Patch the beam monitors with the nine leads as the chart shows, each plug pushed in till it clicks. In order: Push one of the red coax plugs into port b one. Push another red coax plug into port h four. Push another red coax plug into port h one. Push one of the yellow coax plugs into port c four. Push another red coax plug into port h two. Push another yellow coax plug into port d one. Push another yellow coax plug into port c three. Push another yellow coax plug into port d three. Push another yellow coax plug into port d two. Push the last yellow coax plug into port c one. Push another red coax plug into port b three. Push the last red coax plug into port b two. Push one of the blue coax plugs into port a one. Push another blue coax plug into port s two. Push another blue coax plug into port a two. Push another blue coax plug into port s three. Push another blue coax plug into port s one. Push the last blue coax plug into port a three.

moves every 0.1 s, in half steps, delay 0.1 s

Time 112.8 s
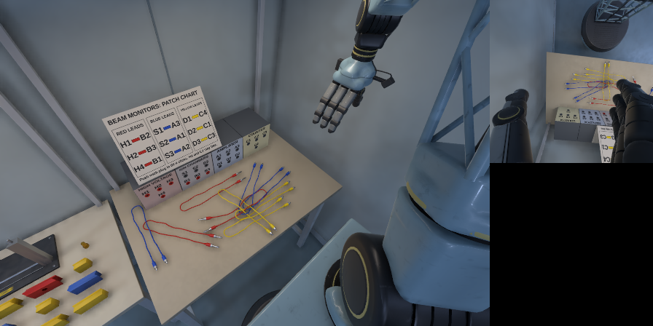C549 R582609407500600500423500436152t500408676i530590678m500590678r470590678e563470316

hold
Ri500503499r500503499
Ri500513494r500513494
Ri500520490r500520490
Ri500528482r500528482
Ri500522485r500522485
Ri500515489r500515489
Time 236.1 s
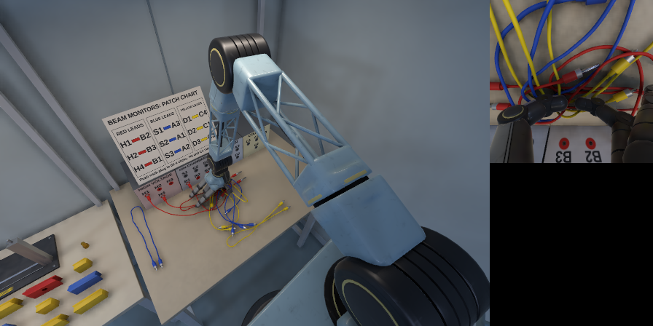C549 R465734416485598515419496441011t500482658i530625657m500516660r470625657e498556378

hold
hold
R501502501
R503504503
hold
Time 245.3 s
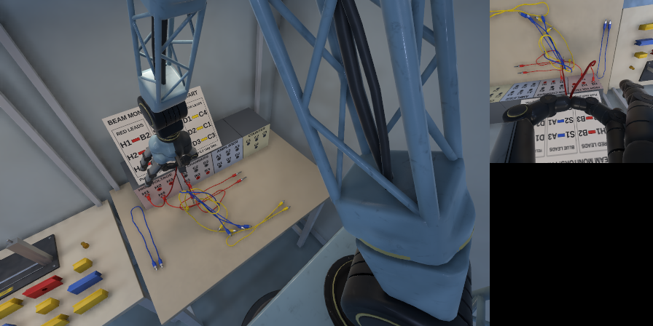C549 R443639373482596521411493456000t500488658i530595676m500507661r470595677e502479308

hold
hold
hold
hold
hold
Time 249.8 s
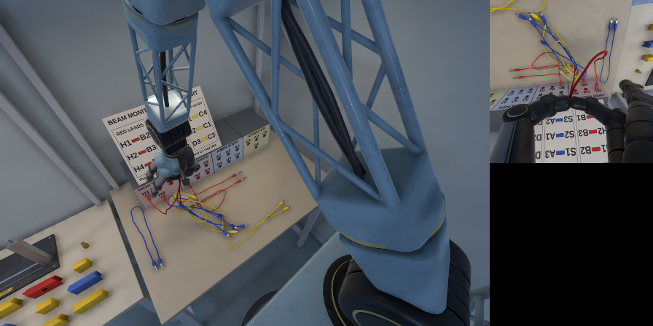C549 R443660373483596520410494456000t500488658i530595677m500507661r470595677e491491319

R503368497e565428426
R504374496
R500432500
hold
hold
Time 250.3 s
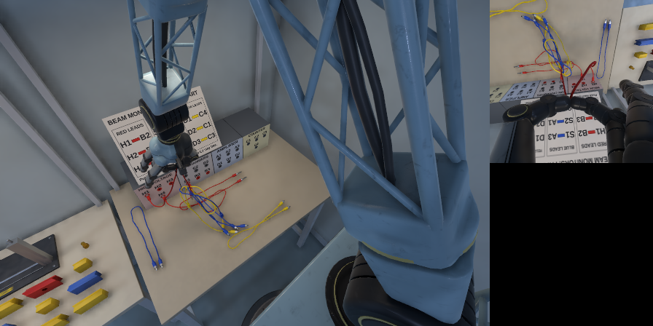C549 R444639372482596521411493456000t500488658i530595677m500507661r470595677e502479307

hold
hold
hold
hold
hold
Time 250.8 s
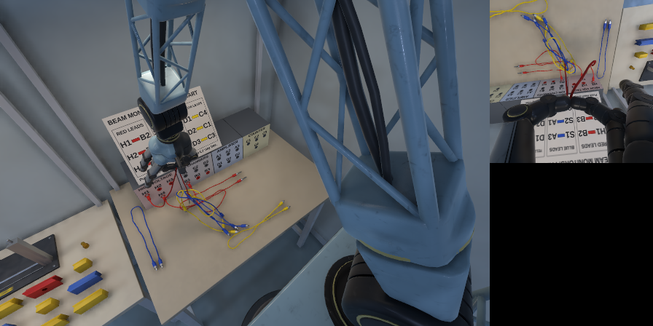C549 R443639373482596521410493456000t500488658i530595677m500507661r470595677e501479307

hold
hold
hold
hold
hold
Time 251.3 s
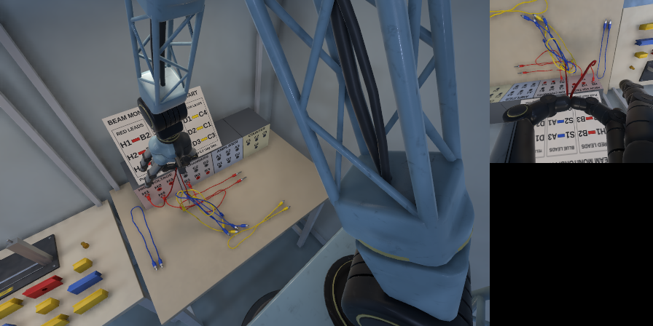C549 R443639373482596521410493456000t500488658i530595677m500507661r470595677e501479307

hold
hold
hold
hold
hold
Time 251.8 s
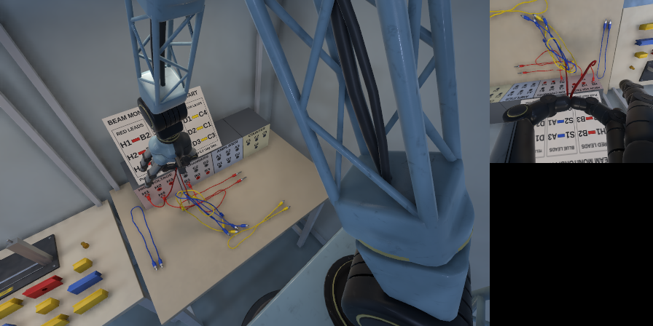C549 R443639373482596521410493456000t500488658i530595677m500507661r470595677e501479307

hold
hold
hold
hold
hold
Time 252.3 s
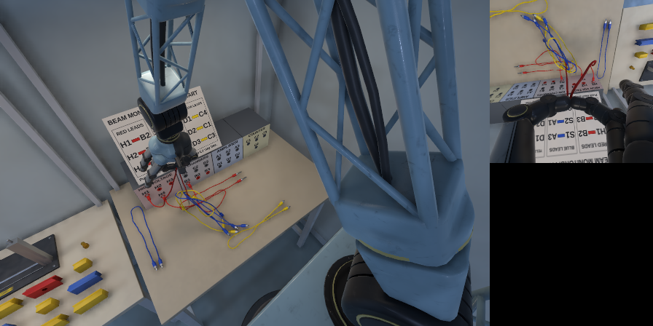C549 R443639373482596521410493456000t500488658i530595677m500507661r470595677e501479307

R500556500
R501612501
R501650501
R501644501
R506604497
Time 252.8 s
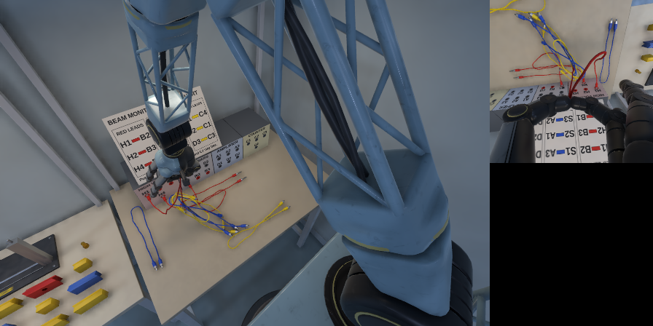C549 R443661373483596521410493456000t500488658i530595677m500507661r470595677e489493321

hold
R500468500
R500402500
R499360501
R500350500e570418415
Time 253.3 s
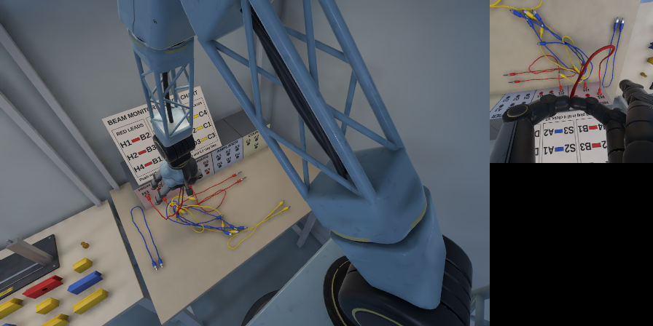C549 R444654373482596521411493456000t500488658i530595677m500507661r470595677e494487316

R497356503
R497400503
hold
R501540501
R499604501
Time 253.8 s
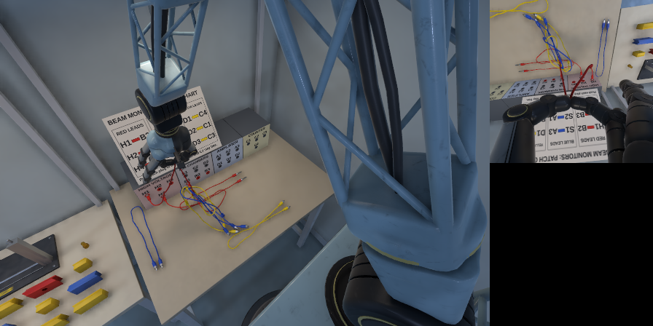C549 R443634373482596521411493456000t500488658i530595677m500507661r470595677e503479307

R500642500
R501648499
R503642497
R503596497
R501536499
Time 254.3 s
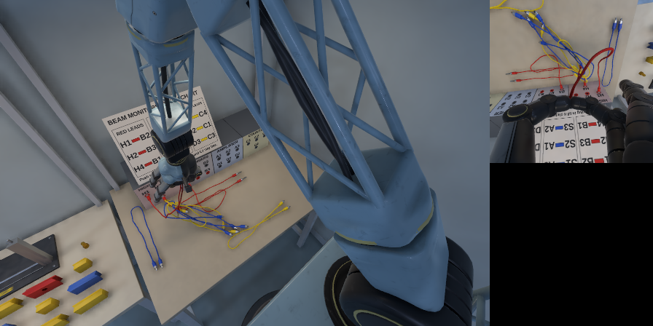C549 R443670373483596521410494456000t500488658i530595677m500507661r470595677e486497324

R501452499
R504392496
R503356497
R503352497e572420413
R501360499
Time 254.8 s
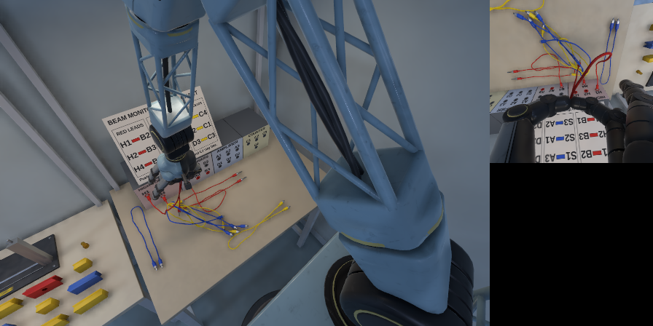C549 R444646373482596521411493456000t500488658i530595677m500507661r470595677e499482311

R500404500
R501464501
R501546504
R500608506
R503642503
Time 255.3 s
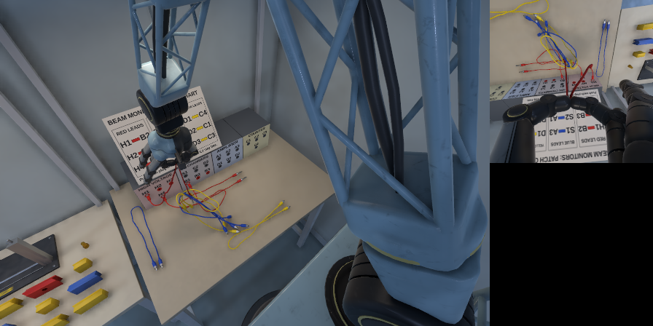C549 R444640373482596521410493456000t500488658i530595677m500507661r470595677e500481310

R503646503
R504636501
R503588500
R501526499
R501444501
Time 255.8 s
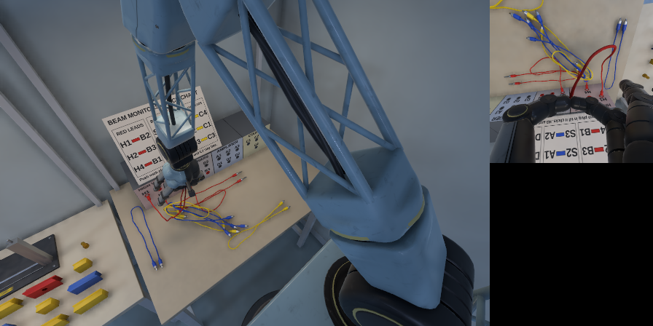C549 R445669374483596521410493456000t500488658i530595677m500507661r470595677e487496325

R501384504
R500354506e570416420
R500350506e570422415
R497368506
R499420504
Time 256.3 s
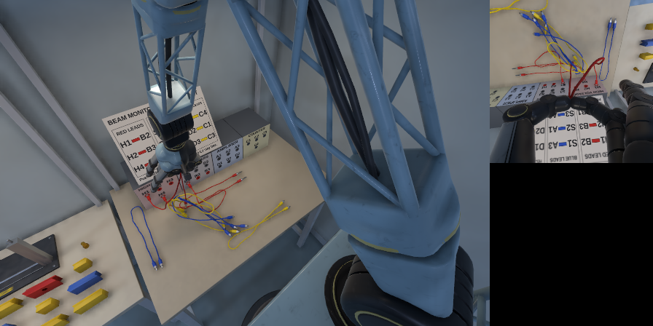C549 R445640374482596521411493456000t500488658i530595677m500507661r470595677e503479308

R501490504
R500568503
R497620503
R500644500
R501644501
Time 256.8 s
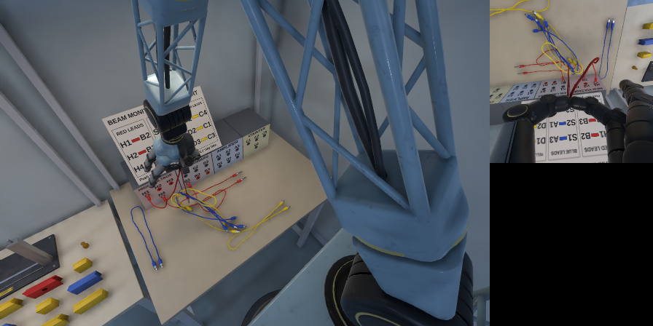C549 R445649375483596521410493456000t500488658i530595677m500507661r470595677e495487317

R503628500
R501578499
R501510499
R500430497
R501378496
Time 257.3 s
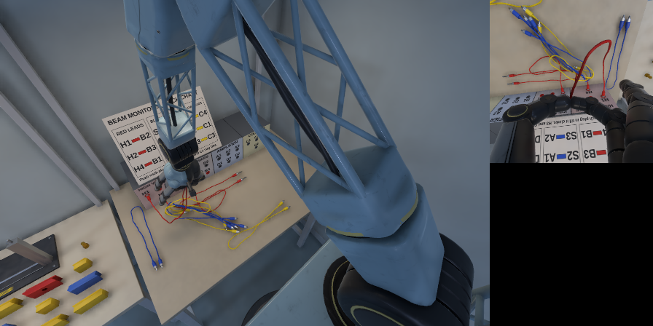C549 R445668375483596521410493456000t500488658i530595677m500507661r470595677e490494324

R500354494e566416413
R501358496e565424412
R499400496
R500454500
hold
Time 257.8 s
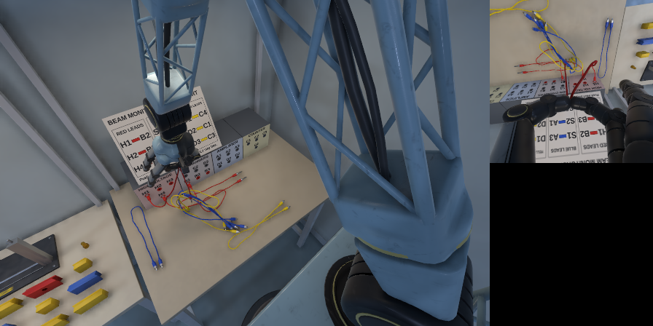C549 R445638374482596521411493456000t500488658i530595677m500507661r470595677e503479308

hold
hold
hold
hold
hold
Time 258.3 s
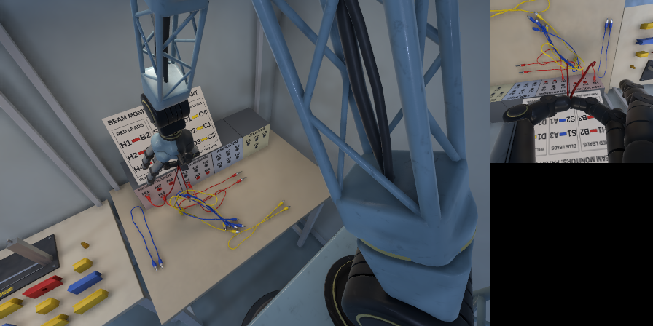C549 R445638374482596521410493456000t500488658i530595677m500507661r470595677e502479308

hold
hold
hold
hold
R499556499
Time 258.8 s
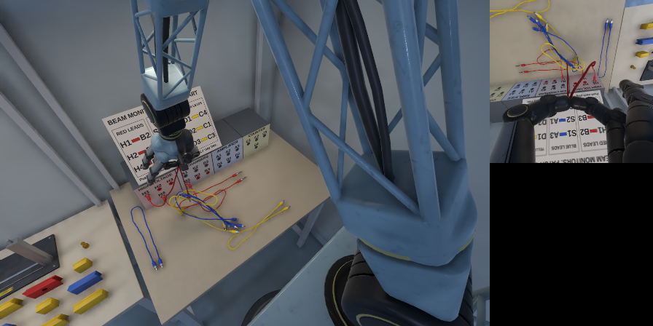C549 R445638374482596521410493456000t500488658i530595677m500507661r470595677e502479308

R499612496
R496650496
R496648496
R500644494
R503640497
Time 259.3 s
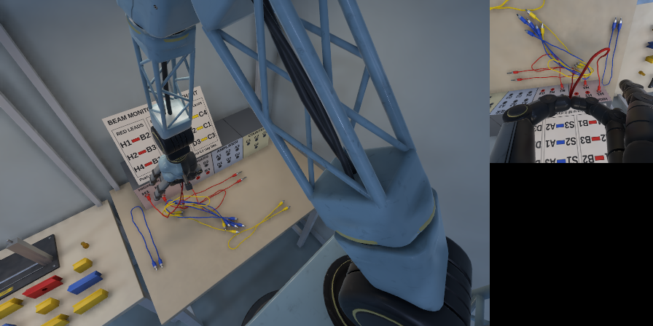C549 R444667373483596521410493456000t500488658i530595677m500507661r470595677e486498325

R500642503
R500642506
R500628503
R501580501
R501518501
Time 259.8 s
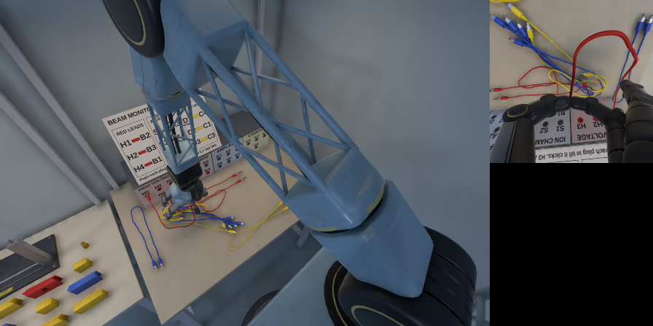C549 R444701374483596521410493456000t500488658i530595677m500507661r470595677e473523340

R500440497
R499386496
R496358496
R496358496
R497358497
